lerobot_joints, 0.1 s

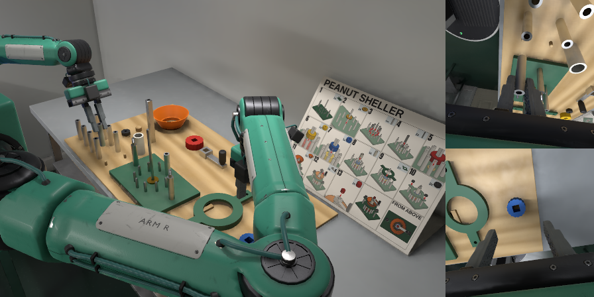R joints 88 73 -85 118 -89 93 -125, 483 -381 150, 0 0 -100, -17 -98 0, 70. L joints 79 56 -79 123 100 -73 145, 460 149 138, -7 -43 -90, 99 -17 0, 15. Torso joints 628. Camera -71 -777 723, 63 55 -54, 66 -75 1
{"right_j1.pos": 88.5, "right_j2.pos": 73.3, "right_j3.pos": -84.7, "right_j4.pos": 118.1, "right_j5.pos": -88.5, "right_j6.pos": 93.5, "right_j7.pos": -125.1, "right_grip.pos": 64, "left_j1.pos": 79.0, "left_j2.pos": 55.9, "left_j3.pos": -78.9, "left_j4.pos": 123.4, "left_j5.pos": 100.0, "left_j6.pos": -73.0, "left_j7.pos": 145.5, "left_grip.pos": 14, "t1.pos": 628.5}

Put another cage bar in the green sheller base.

{"right_j1.pos": 88.4, "right_j2.pos": 73.3, "right_j3.pos": -84.7, "right_j4.pos": 118.1, "right_j5.pos": -88.5, "right_j6.pos": 93.4, "right_j7.pos": -125.1, "right_grip.pos": 64, "left_j1.pos": 81.8, "left_j2.pos": 55.2, "left_j3.pos": -76.8, "left_j4.pos": 123.3, "left_j5.pos": 103.4, "left_j6.pos": -75.8, "left_j7.pos": 147.1, "left_grip.pos": 10, "t1.pos": 628.5}
